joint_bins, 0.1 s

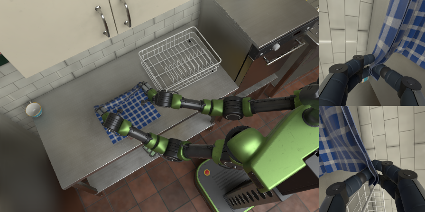R joints -52 54 46 -22 -72 47, 688 349 1059, 95 15 -26, 27 -4 96, 0, tips 0 -4 145, 12 7 147, -12 3 146. L joints 41 36 88 12 -102 -26, 671 618 1060, 88 16 -44, -43 -7 -90, 0, tips 0 8 145, 12 -4 147, -12 -4 146. Torso joints 608. Camera 12 596 2360, 36 -19 -91, -51 -86 -3

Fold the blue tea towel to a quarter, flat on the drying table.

128 128 128 128 128 128 0 128 128 128 128 128 128 128 128 128 128 128 128 128 128 128 0 128 128 128 128 128 128 128 128 128 128
